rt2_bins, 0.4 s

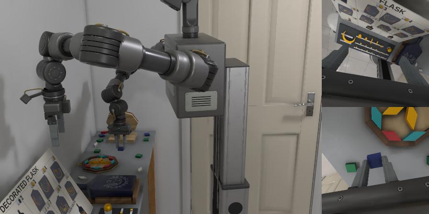R 352 -354 71, 0 0 -100, 95 -30 0, 28. L 532 291 395, 0 0 -100, 0 -100 0, 110. Base. Camera 309 1408 814, -9 -95 -29, -99 10 -3

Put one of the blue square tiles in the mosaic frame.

0 161 165 127 128 128 108 200 128 128 128 128 128 128 0 128 128 128
